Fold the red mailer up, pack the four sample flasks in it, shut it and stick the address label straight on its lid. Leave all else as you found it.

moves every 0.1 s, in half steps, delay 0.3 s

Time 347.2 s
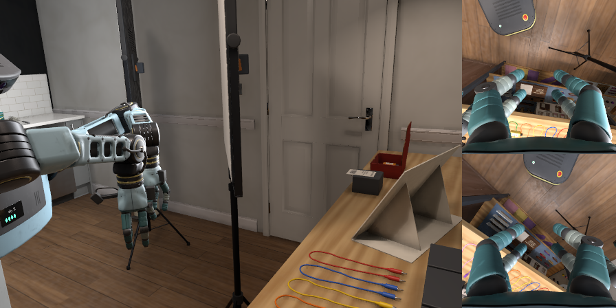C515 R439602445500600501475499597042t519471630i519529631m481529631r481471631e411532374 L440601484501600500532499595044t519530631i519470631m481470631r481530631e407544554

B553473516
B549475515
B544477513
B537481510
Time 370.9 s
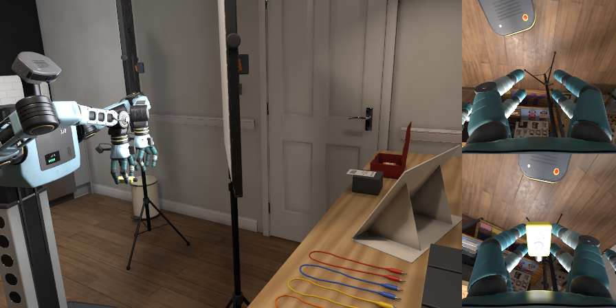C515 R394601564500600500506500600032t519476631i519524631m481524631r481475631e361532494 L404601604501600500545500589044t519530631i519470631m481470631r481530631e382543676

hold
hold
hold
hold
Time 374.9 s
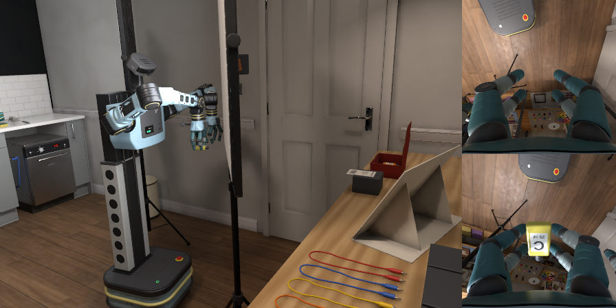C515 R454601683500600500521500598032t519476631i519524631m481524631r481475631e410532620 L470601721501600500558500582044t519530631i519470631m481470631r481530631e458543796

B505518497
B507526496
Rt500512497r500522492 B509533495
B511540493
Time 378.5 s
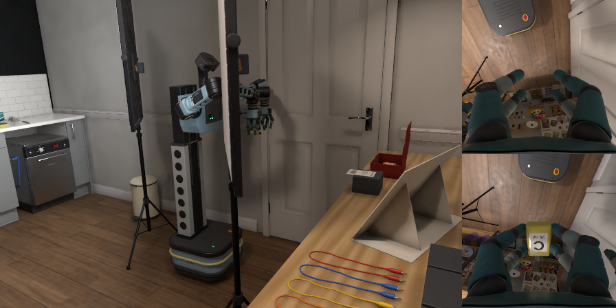C515 R528601764501600500534499594032t519476631i519524631m481524631r481475631e476532708 L548601800501600500568499573044t519530631i519470631m481470631r481530631e548543877

B523499499
B527499499
B532499499
B536500499
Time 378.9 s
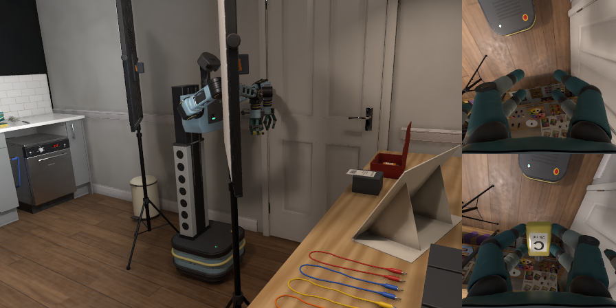C515 R533601762501600500534499594032t519476631i519524631m481524631r481475631e480532706 L553601797501600500568499573044t519530631i519470631m481470631r481530631e552543874

B540499499
B544499499
B548499499
B550499498
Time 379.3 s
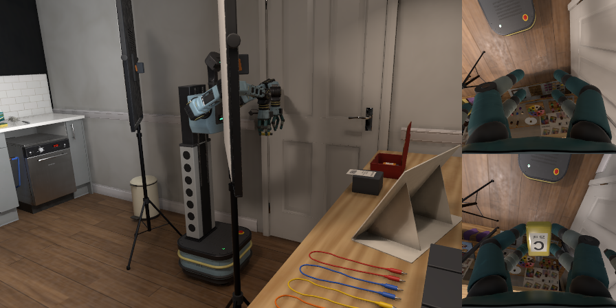C515 R545601754501600500534499594032t519476631i519524631m481524631r481475631e491532699 L566601790501600500569499573044t519530631i519470631m481470631r481530631e563543867

B553499498
B555499498
B557499499
B559499499
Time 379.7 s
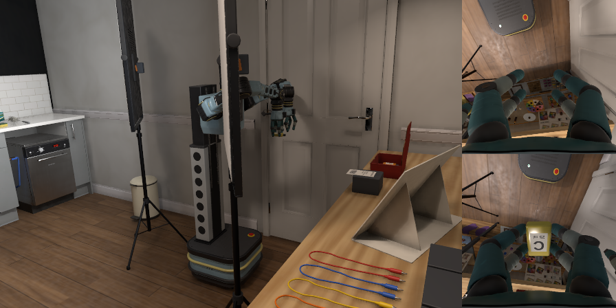C515 R565601741501600500535499594032t519476631i519524631m481524631r481475631e513532686 L586601777501600500569499572044t519530631i519470631m481470631r481530631e586543853

B561499498
B561499498
B561499498
B560499498
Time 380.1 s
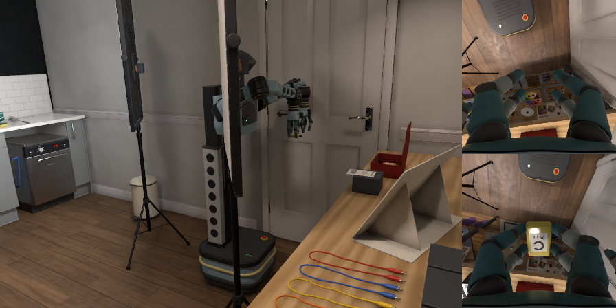C515 R584601730501600500535499594032t519476631i519524631m481524631r481475631e529532676 L605601765501600500569499572044t519530631i519470631m481470631r481530631e603543844

B560499498
B559499498
B557498498
B555498499
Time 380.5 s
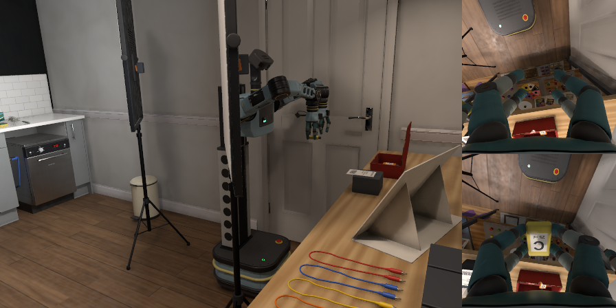C515 R607602716500600500536499593032t519476631i519524631m481524631r481475631e551532663 L628601751501600500570499572044t519530631i519470631m481470631r481530631e626543830

B553499499
B550499499
B546499498
B543499498
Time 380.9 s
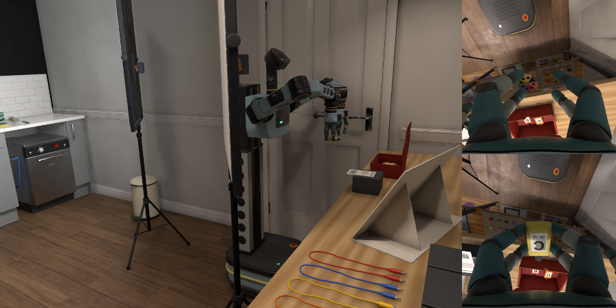C515 R627602703500600501536499593032t519476631i519524631m481524631r481475631e571532649 L649601738501600500570499571044t519530631i519470631m481470631r481530631e647543816

B539500499
B535500499
B531499499
B527499499
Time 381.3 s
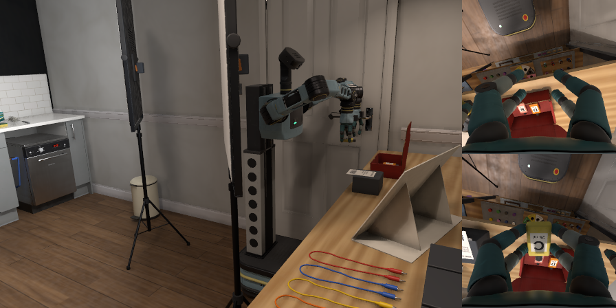C515 R644601692500600500537499593032t519476631i519524631m481524631r481475631e588532639 L665601727501600500570499571044t519530631i519470631m481470631r481530631e665543805

B522500500
B516500500
B511500500
B506500500
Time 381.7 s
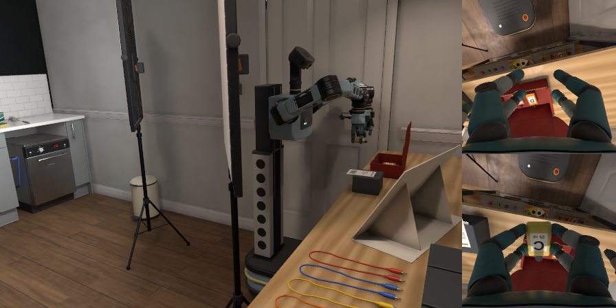C515 R655602685500600501537499593032t519476631i519524631m481524631r481475631e600532631 L676601720501600500571499571044t519530631i519470631m481470631r481530631e677543798

hold
hold
L501498502499508498500
L509500504497516499500
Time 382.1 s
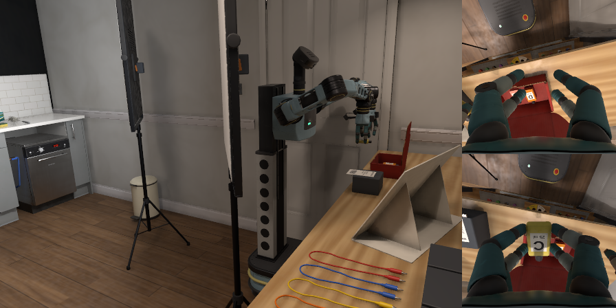C515 R658601683500600500537499593032t519476631i519524631m481524631r481475631e604532629 L680601718501600500571499571044t519530631i519470631m481470631r481530631e681543795

L516500507495524499500
L518502511495528499500
L518502511494530497500
R498498501 L519502510492534498500
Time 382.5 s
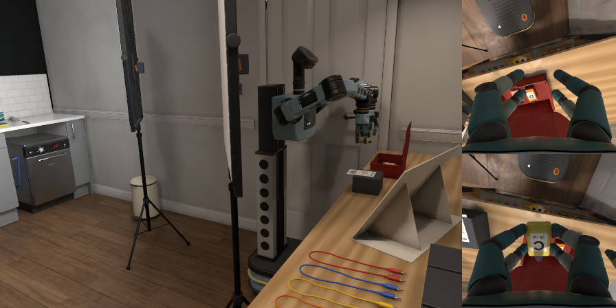C515 R658601683501600501537499593032t519476631i519524631m481524631r481475631e605532629 L681601719501600498576500565044t519530631i519470631m481470631r481530631e681544796

R510500497500502500500 L518502508492538498500
R525504495500504500500 L518502508492540498500
R539508491499506498500 L517504506492542498500
R549510488499508498500 L515504505492544498500
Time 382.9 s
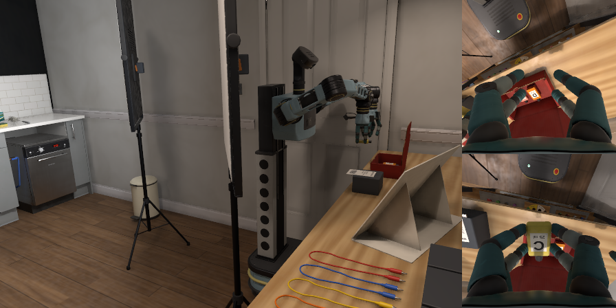C515 R659601683501600501537499593032t519476631i519524631m481524631r481475631e605532629 L685602720501600493587502550044t519530631i519470631m481470631r481530631e680547800

R555514487498510497500 L512504505491544496500
R557520488498510497500 L508504502491546496500
R560524488500512496500e529522527 L508504502489546497500
R562528487500512496500e530522529 L507506500489546497500e494508513
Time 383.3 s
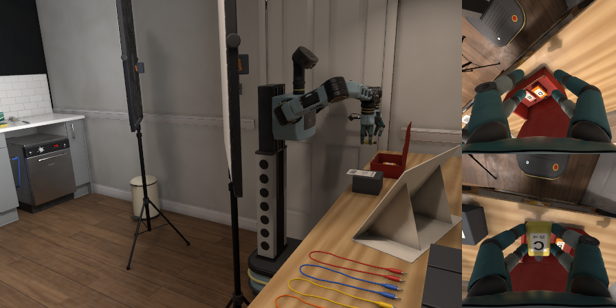C515 R667603681501600500541500591032t519476631i519524631m481524631r481476631e609534631 L688603721500599488596503526044t519530631i519470631m481470631r481530631e679549804

R559530487500512496500 L508506502489544497500
R555532487498510497500 L507504500491544496500
R549538488498510497500 L505506501492544498500
R544542488498508497500 L504504500492542498500
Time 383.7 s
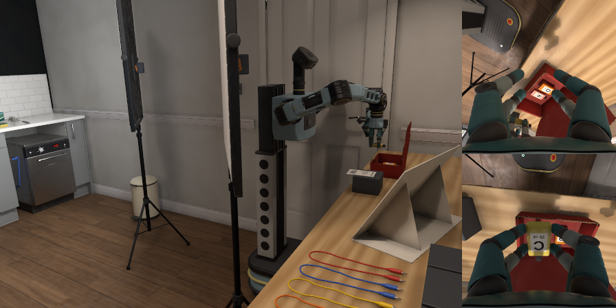C515 R676607680502600500546500589032t519476631i519524631m481524631r481476631e612537635 L689604721498599483600503503044t519530631i519470631m481470631r481530631e678551806

R539546487500508496500 L504506500492540498500
R532546488501506497500 L503504501492538498500
R526544489501506497500 L502504499492536498500
R521538492499506498500 L502502499492532498500
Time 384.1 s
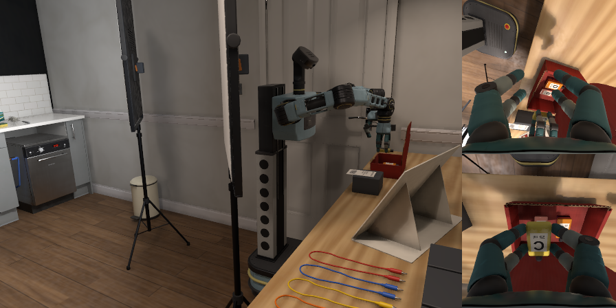C515 R686615677502600499552500586032t519476631i519524631m481524631r481476631e618544640 L690605722494597478597501474044t519530631i519470631m481470631r481530631e677553808

R512526493 L502504499495528499500
L500502500495524499500
L497502499496516498500
hold
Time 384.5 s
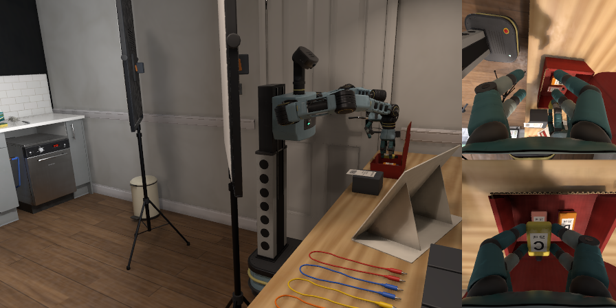C515 R690621676503600498555500584032t519476631i519524631m481524631r481476631e621549642 L691606722490596476590498456044t519530631i519470631m481470631r481530631e677554809

hold
hold
hold
hold
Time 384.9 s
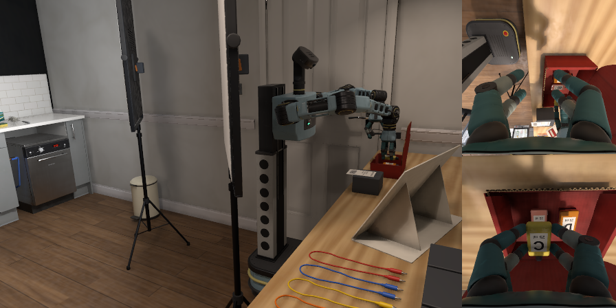C515 R690622675503600498555500584032t519476631i519524631m481524631r481476631e621549642 L691606722489596475586497450044t519530631i519470631m481470631r481530631e677555809

hold
L496498498
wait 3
R497506502
R497512502
R497520502e503506505
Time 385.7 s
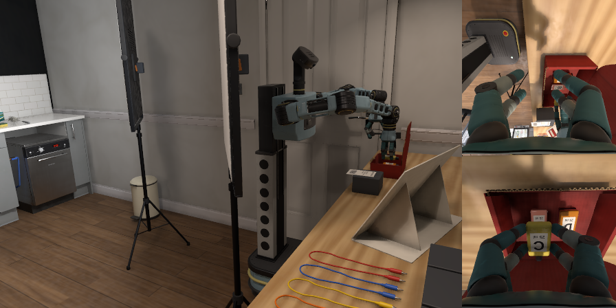C515 R690622675503600498555500584032t519476631i519524631m481524631r481476631e621549642 L691606721489596475586497450044t519530631i519470631m481470631r481530631e677555809

R497524502
R497528502500498500500
R496530500
R496532500
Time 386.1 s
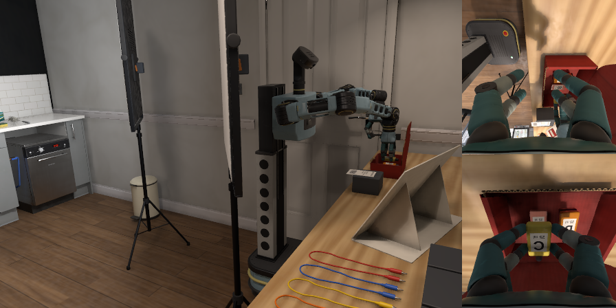C515 R690624676503600498555500584032t519476631i519524631m481524631r481476631e621550642 L691606721489596475586497450044t519530631i519470631m481470631r481530631e677555809

R496530500
R497530499501500497500
R497528499
R497526499
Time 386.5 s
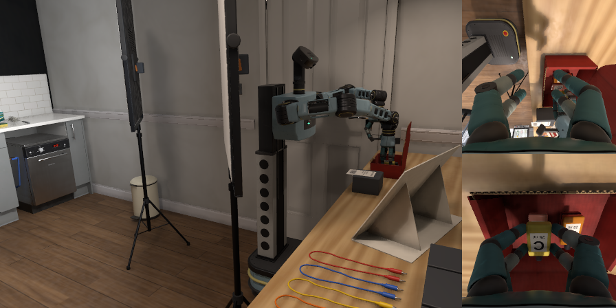C515 R690630676503600498554500584032t519476631i519524631m481524631r481476631e622553643 L691606721489596475586497450044t519530631i519470631m481470631r481530631e677554809

R497520499
R497514499
hold
hold
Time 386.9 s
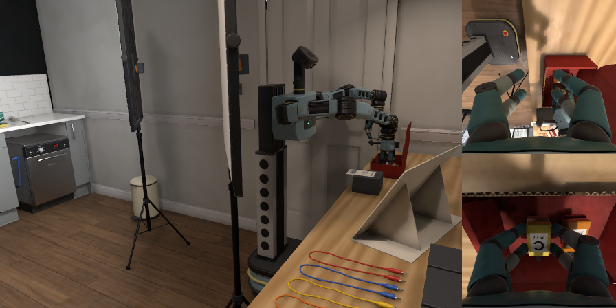C515 R690635676504600499554499584032t519476631i519524631m481524631r481476631e622556643 L691606721489596475586497450044t519530631i519470631m481470631r481530631e677554809

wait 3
R497500499
hold
R497504499
hold
R497504499
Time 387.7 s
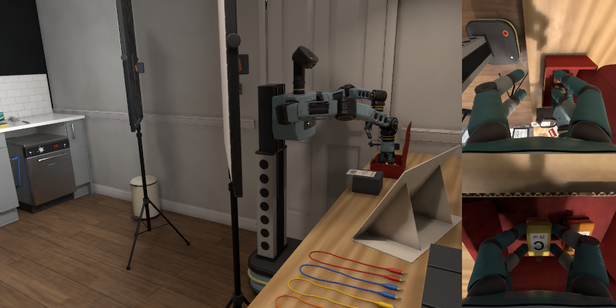C515 R690636676504600498554499584032t519476631i519524631m481524631r481476631e622556643 L691606721489596475586497450044t519530631i519470631m481470631r481530631e677554809

R497498499
hold
hold
hold
hold
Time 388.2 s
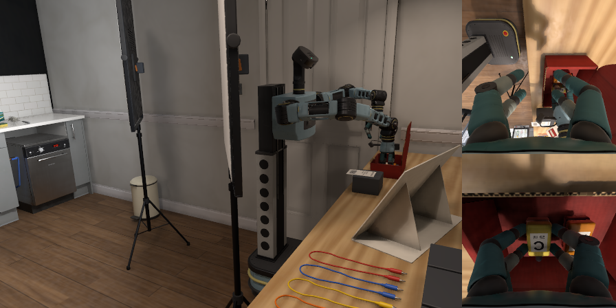C515 R690636676504600498554499584032t519476631i519524631m481524631r481476631e622556643 L691606721489596475586497450044t519530631i519470631m481470631r481530631e677554809

hold
Rt500507499i500487496m500487496r500513496 Lt500495500i500505500m500505500r500495500
Rt500501500i500499500m500499500r500501500
Rt500498500i500502500m500502500r500498500 Lt500495500i500505500m500505500
Rt500498500i500503500m500503500r500498500 Lt500499500i500502500m500501500r500499500
Lt500496499i500507499m500507499r500494499
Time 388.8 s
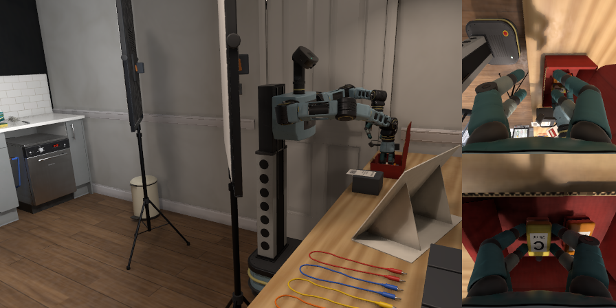C515 R690636676504600498554499584033t519475631i519524631m481524631r481475631e622556643 L691606721489596475586497450040t519527631i519472631m481472631r481528631e677554809

Lt500498500i500503500m500502500r500497500
Lt500496499i500507498m500507498r500494499
Rm500501500 Lt500500501i500499500m500499500r500500501
Rt500499500 Li500499500
Rr500499500 Lm500498501
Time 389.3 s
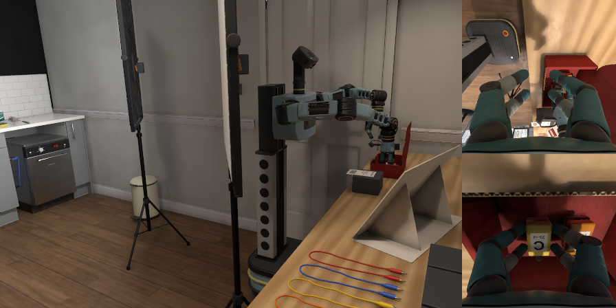C515 R690636676504600498554499584038t519473631i519527631m481527631r481473631e622556643 L691606721489596475586497450029t519523631i519478631m481478631r481523631e677554809

R497490499 Lr500501500
R498474501
R497454502
R496440500
R495430499500498500500
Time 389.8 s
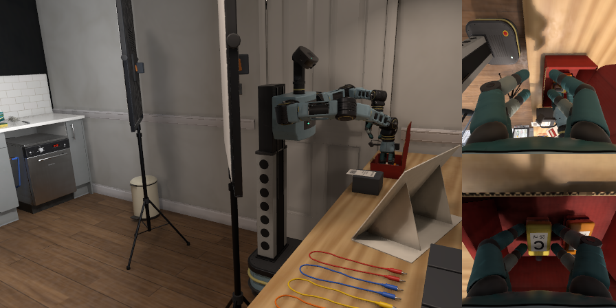C515 R690636676504600498554499584039t519472631i519527631m481528631r481472631e622556643 L691606721489596475586497450029t519523632i519478631m481478631r481523631e677554809

R493424495501492497500
R485418490502484492500e475454473
R475414484505478488500e463446457
R467416480505474485500
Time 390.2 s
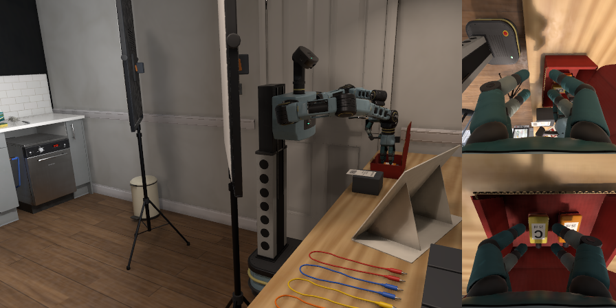C515 R690624676505600499553499585039t519472631i519527631m481528631r481472631e621551641 L691606721489596475586497450029t519523632i519478631m481478631r481523631e677554809

R469426479504472484500
R475440477506470483500
R481446479506466483500
R483452478506464483500
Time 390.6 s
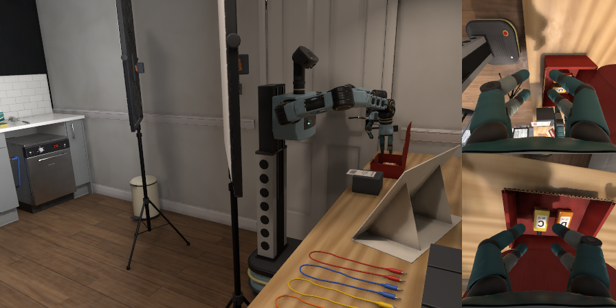C515 R686610674513599502540493591039t519472631i519527631m481528631r481472631e613542633 L691606721489596475586497450029t519523632i519478631m481478631r481523631e677554809

R484454479507464480500
R484458479507464480500
R485460481506464478500e455502459
R486464483506462478500e457504462 L497500495
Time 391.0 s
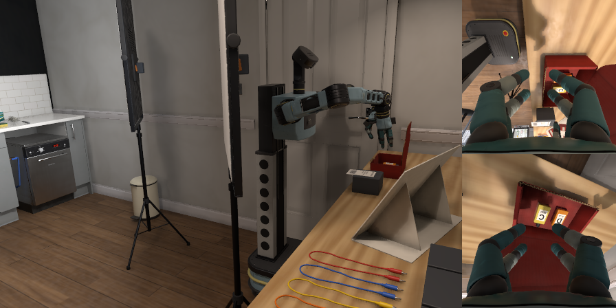C515 R683602671523597509520486597039t519472631i519527631m481528631r481472631e605540624 L691606721489596475586497450029t519523632i519478631m481478631r481523631e677554809

R489464485508462477500 L499504487
R490466487509462479500 L500508477
R491464484507462480500 L501510469
R492462486507462480500 L501512465
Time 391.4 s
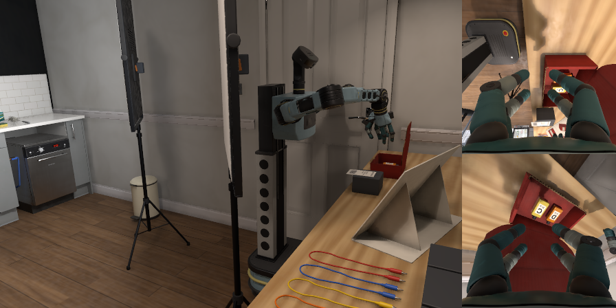C515 R681595668532593518496482598039t519472631i519527631m481528631r481472631e598540617 L691606721489596475586497450029t519523632i519478631m481478631r481523631e677554808

R493458488508462477500 L500516463
R495458487508462477500 L496522461
R499454487508462477500 L491524461
R503452485506462478500 L487526461
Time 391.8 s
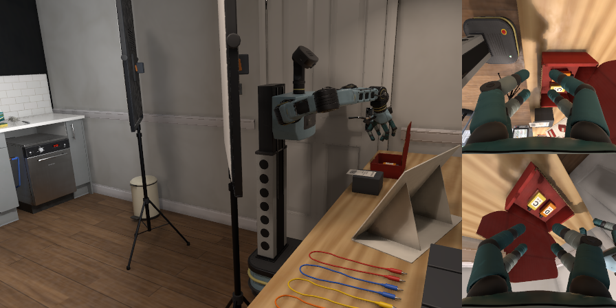C515 R680589666538588530473480594039t519472631i519527631m481528631r481472631e592544612 L691608715489596475586497450029t519523632i519478631m481478631r481523631e680554803

R506452483507464480500 L485528462
R508454482507466480500e495512496 L483532466
R511458480507466480500 L482534469
R516466479507468480500 L481538472
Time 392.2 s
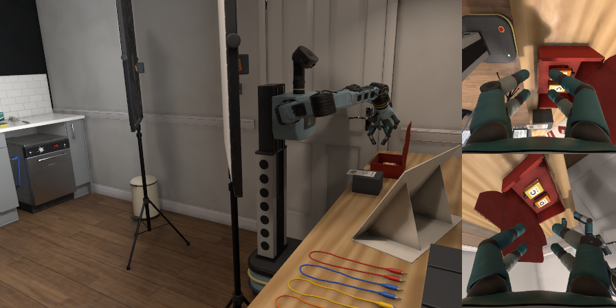C515 R680581664541581542450481585039t519472631i519527631m481528631r481472631e588547610 L690613709489596475586497450029t519523632i519478631m481478631r481523631e683554797

R518474478505468481500 L484540477
R522486478506470483500 L487542482
R526494478504472484500 L490542487e507508480
R535500477505476485500 L494540490
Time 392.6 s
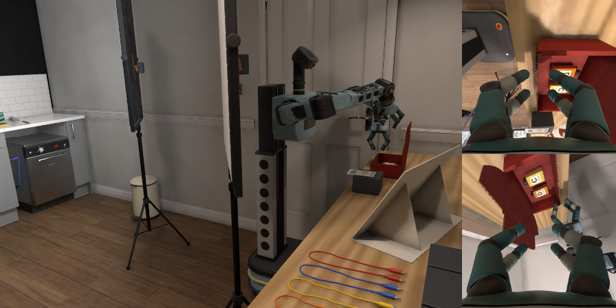C515 R683575661540575553433485573039t519472631i519527631m481528631r481472631e589550609 L687619703489596475587497450029t519523632i519478631m481478631r481523631e685556792

R548506475504478486500 L496538493
R558510473504480486500 L497536495
R561512474503482489500 L496532498
R552512479502488492500e551508540 L497524499
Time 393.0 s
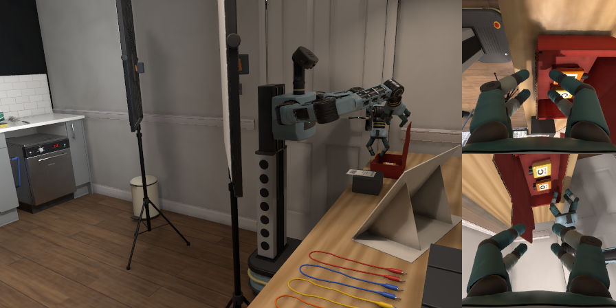C515 R688574656537570561421489561039t519472631i519527631m481528631r481472631e594554612 L686626701489596475586497450029t519523632i519478631m481478631r481523631e686558789

R531508486500494493500
R511504496500498496500
L496500500
hold
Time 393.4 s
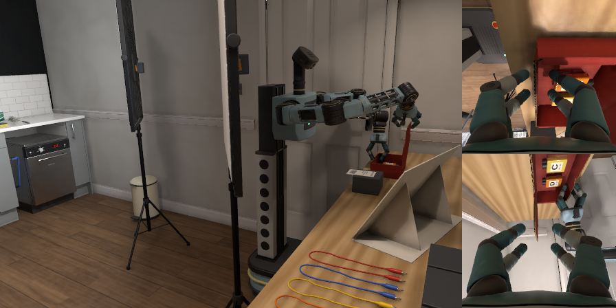C515 R697576653535567565416492553039t519472631i519527631m481528631r481472631e602556616 L686631701489596475587497450029t519523632i519478631m481478631r481523631e686559789

hold
hold
R497498499
R499500503
R503506512
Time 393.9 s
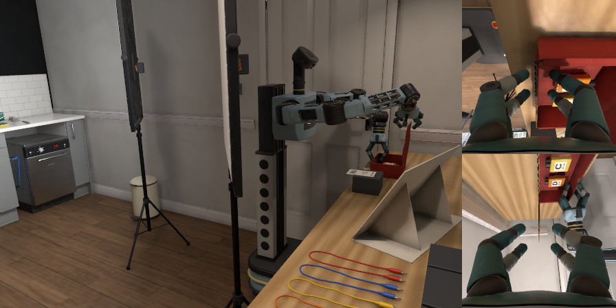C515 R698576652536567565415493553039t519472631i519527631m481528631r481472631e603556618 L686631701489596475587497450029t519523632i519478631m481478631r481523631e686560789

R509514523
R515520533
R518524538 L497498502
R519524540
R519526540 L494498501
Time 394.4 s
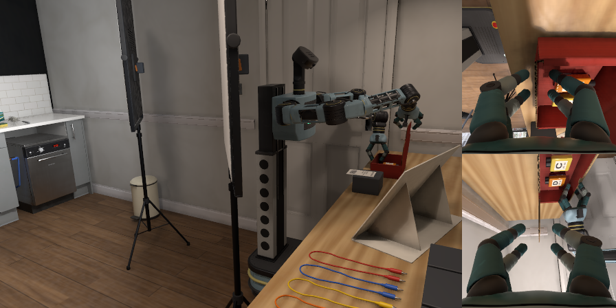C515 R699578654536567565415493553039t519472631i519527631m481528631r481472631e605556619 L686631701489596475586497450029t519523632i519478631m481478631r481523631e686560789

R519526540
R517526537
R515520533e518506520 L497498502
R510514525e516500516
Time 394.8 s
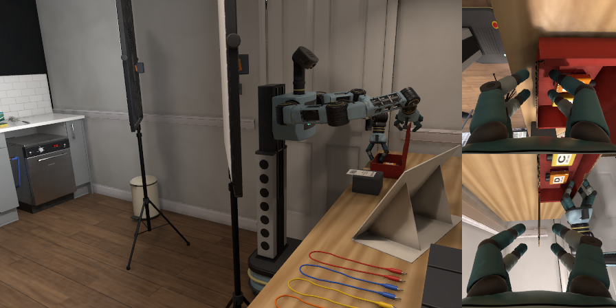C515 R702582660536567565415493553039t519472631i519527631m481528631r481472631e607558621 L686631701489596475586497450029t519523632i519478631m481478631r481523631e686559789

R505506516
hold
hold
hold
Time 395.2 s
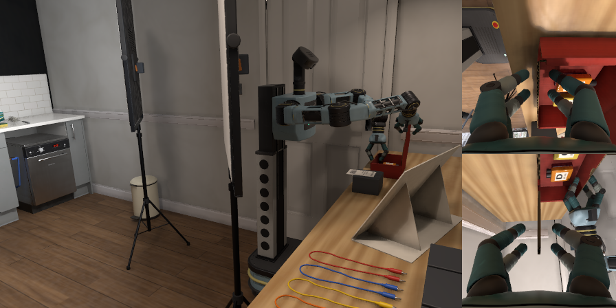C515 R706586666536567565415493553039t519472631i519527631m481528631r481472631e610559624 L685631701489596475586497450029t519523632i519478631m481478631r481523631e686560789

Rt500505500i500496500m500495500r500504500 Lt500494499i500504500m500505500r500495500
R497500499r500505500
Rt500505500i500496500m500495500 Lt500494500m500505500r500495500
Rt500505500i500496500m500495500r500505500 Lt500495500i500504500m500505500r500495500
Rt500505500i500496500m500495500r500505500 Lt500496500i500504500m500505500r500495500
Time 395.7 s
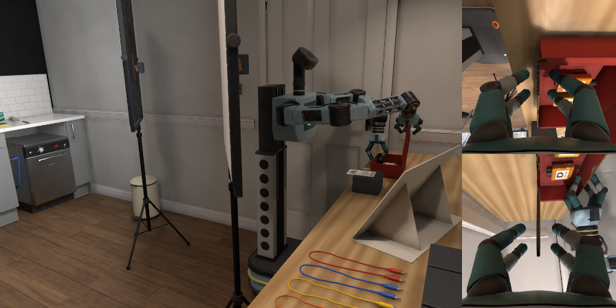C515 R706586667536567565416493553035t519475631i519526631m481526631r481473631e610559624 L685631701489596475586497450024t519520631i519479631m481480631r481521631e686560789

Rt500505500i500496500m500495500 Lt500495500i500504500m500505500r500495500
Rt500505500i500496500m500495500r500505500 Lt500495500i500504500m500505500r500495500
Rt500505500i500496500m500495500r500505500 Lt500495500i500504500m500505500r500495500
Rt500505500i500496500m500495500 Lt500495500i500504500m500505500r500495500
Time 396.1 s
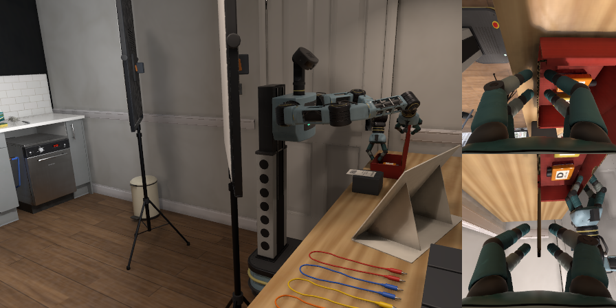C515 R706586667536567565416493553024t519481631i519521631m481520631r481479631e611559624 L685631701489596475586497450014t519514631i519484631m481485631r481515631e686560789

Rt500505500i500496500m500495500r500505500 Lt500495500i500504500m500505500r500495500
Rt500505500i500496500m500495500r500504500 Lt500499500i500504500m500505500r500495500
Rt500505500i500496500m500495500r500504500 Lt500501500i500504501m500500499r500495500
Rt500505500i500496500m500495500r500505500 Li500504500m500500499r500499500
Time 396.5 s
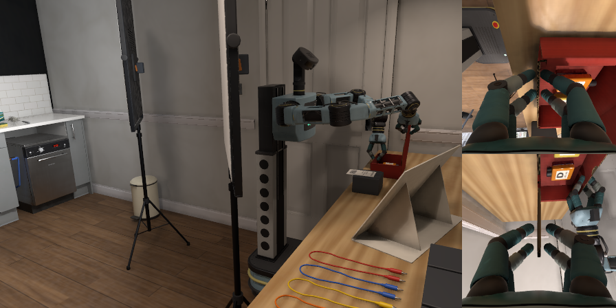C515 R706586667536567565416493553015t519486631i519518631m481515631r481484631e611559624 L685631701489596475586497450005t519509631i519488631m481490631r481510631e686560789

Rt500505500i500496500m500495500 Li500505500
Rt500502500i500496500m500495500r500505500 Lt500490496i500513494m500515494r500485493
Rt500500499i500502501m500500499r500505501 Lt500480489i500526483m500530483r500471482
Rm500500499r500505500 Lt500473482i500537470m500539471r500461469
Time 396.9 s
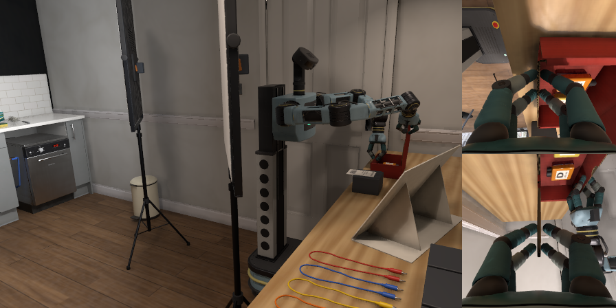C515 R706586667536567565416493553005t519492631i519513631m481510631r481488631e611559624 L685631701489596475586497450001t519509632i519491631m481490631r481507632e686560789

Rt500506498i500494498m500492497r500505498 Lt500474483i500536471
Rt500516493i500477489m500475488r500520488
Rt500524486i500465477m500463475r500532476
Rt500526483i500465474m500461470r500535471
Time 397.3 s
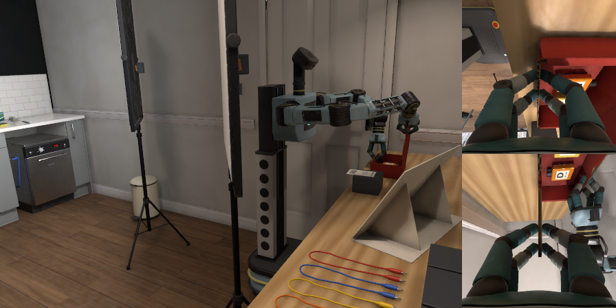C515 R706586666536567565416494553003t519492631i519512631m481510631r481493632e611559624 L685631701489596475586497450000t519506630i519494631m481493631r481506631e686560789

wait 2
R494498501496500493500r500534472
R492498502491500484500
R490498503487500477500
R488500503484500472500
